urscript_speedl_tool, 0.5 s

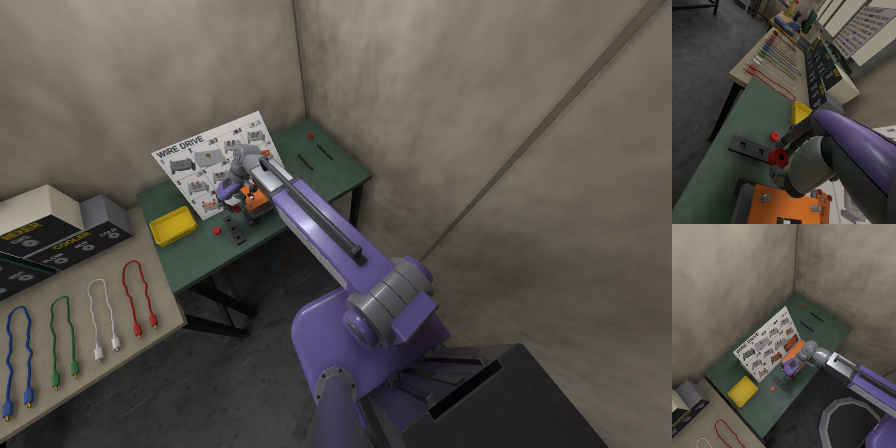R -368 687 472, -1 100 0, -93 -1 -36, 21, tips 16 30 122, 24 67 122, 6 65 123, -8 28 65, -17 31 57. Base. Camera 826, 0 86 50, 100 0 0

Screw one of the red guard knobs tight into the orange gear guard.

speedl(in_tool([-0.013, -0.066, -0.003, 0.00, 0.00, -0.40]), a=5)
rq_move(237)
set_thumb([0.000, 0.000, 0.000])
set_index([0.000, -0.002, 0.000])
set_middle([0.000, 0.000, 0.000])
set_ring([0.000, 0.002, -0.002])
set_little([0.000, 0.000, 0.000])
set_base([0.000, 0.000, 0.000])
